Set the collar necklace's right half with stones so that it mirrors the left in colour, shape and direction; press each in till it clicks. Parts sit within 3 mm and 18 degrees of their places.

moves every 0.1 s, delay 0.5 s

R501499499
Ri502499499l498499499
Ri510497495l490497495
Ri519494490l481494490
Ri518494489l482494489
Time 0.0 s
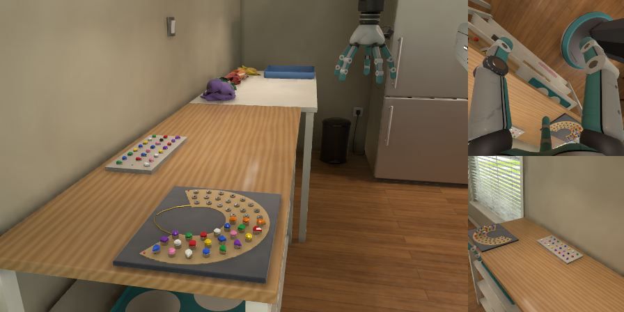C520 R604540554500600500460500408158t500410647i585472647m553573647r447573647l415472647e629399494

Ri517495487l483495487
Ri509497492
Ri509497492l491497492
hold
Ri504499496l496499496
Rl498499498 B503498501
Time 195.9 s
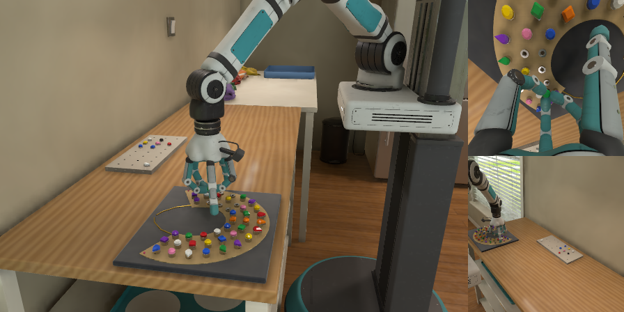C520 R487595458500600500401500515010t500488631i599468640m508511632r492510632l411471645e553468503

R501503501i501500499r502499498l497499499
R501504501t500501499i502499498m498499498l496499498
R502505501i503499497l495498497
R502506501i506498496r502499499l494498497
R501506501r501499500l494498497
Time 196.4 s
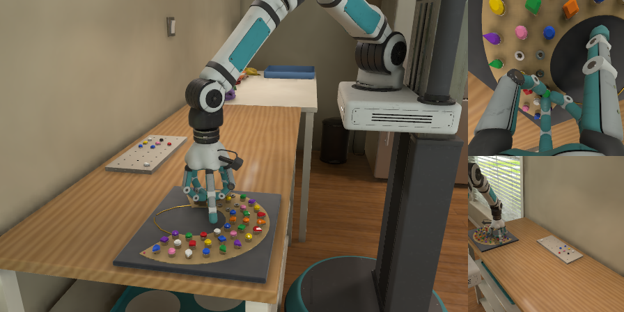C520 R487600457500600500401500515010t500487632i599468640m508511632r492510632l411471645e551472502

Rt500501500i507498495m499499500l494497497
Rl494498496
R502501503l493498496
R502497503
R502493502t500502499i501500499m500499500
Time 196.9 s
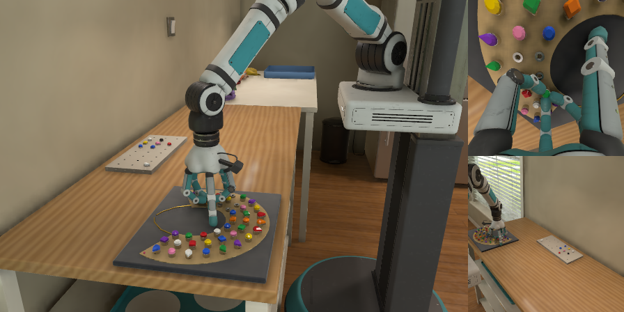C520 R486602457500600501401500515010t500486632i599467640m507511631r492510632l408470643e551473501

R501491501l498499499
R501489501
R501490501t500502499i503499498m499499499r501499499
R501492500
R501495500t500500501i510497491m500499501r501500501l488496490
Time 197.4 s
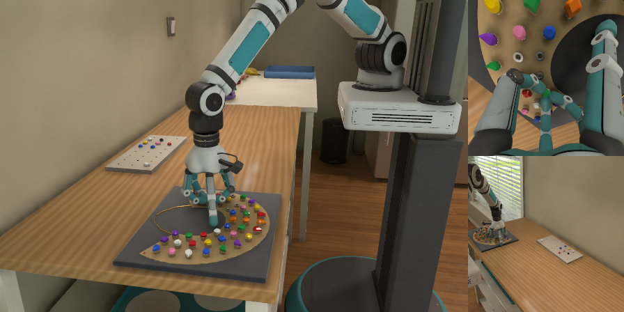C520 R487601457500600500401500515011t500486633i605466636m507511632r492510632l400468639e551472502

Rt500503501m498497501r503497501
Rt500504501l491497492
Rt500505500m496496499r504496500
Rt500505500m495495500r504495501
R501498502500501500500t500498500m499501499r500502499
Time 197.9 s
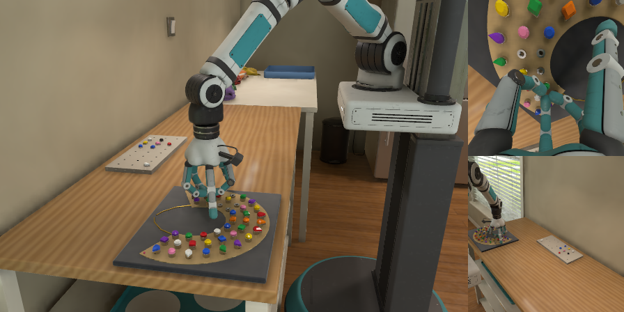C520 R487597457500600500401500515007t500488631i606466636m507510632r493509632l398467638e552470503

R498493506500505500500t500493500m502505498r498506498
R492487512500511500500t500490500m504508498r495510500
R484486521500520500500t500491500m504507499r496508499
R476487531500528500500
R468490541500531500500
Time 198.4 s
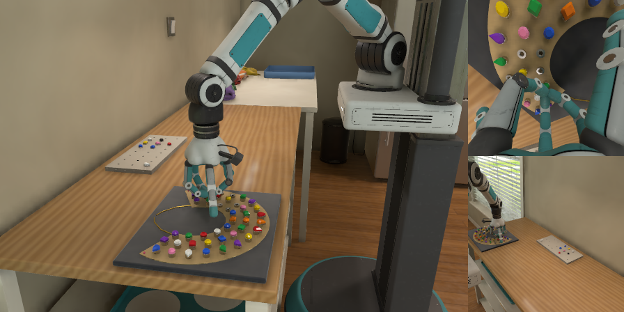C520 R487597457500600500401500515000t500493633i613464629m506506635r494505636l387464629e552470503

R463492547500532500500
R461494551500532500500
R461495551501531501500
R461498551501531501500
R461500550500531501500
